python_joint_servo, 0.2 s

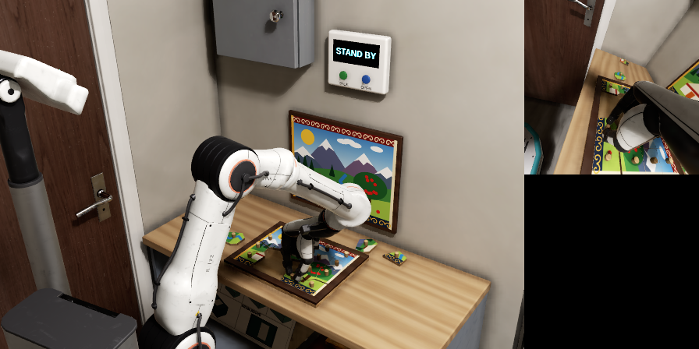R joints 21 18 109 23 76 -124, 535 -20 40, -15 12 -98, 49 87 3, 3, tips 21 48 176, 23 82 178, 9 63 92, -14 59 83, -31 58 74. Torso joints 435. Base. Camera -583 -567 952, 78 44 -45, 47 -88 -5
arm.servo_j([0.361, 0.320, 1.906, 0.407, 1.334, -2.156])
arm.gripper.move(0.003)
arm.move_thumb(0.021, 0.048, 0.176)
arm.move_index(0.023, 0.082, 0.178)
arm.move_middle(0.009, 0.063, 0.092)
arm.move_ring(-0.014, 0.059, 0.083)
arm.move_little(-0.031, 0.058, 0.074)
torso.move(0.435)
base.move(0.000, 0.000, 0.000)

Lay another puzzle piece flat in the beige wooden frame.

arm.servo_j([0.359, 0.312, 1.898, 0.398, 1.347, -2.147])
arm.gripper.move(0.011)
arm.move_thumb(0.021, 0.043, 0.176)
arm.move_index(0.022, 0.088, 0.178)
arm.move_middle(0.009, 0.061, 0.096)
arm.move_ring(-0.014, 0.057, 0.089)
arm.move_little(-0.030, 0.056, 0.078)
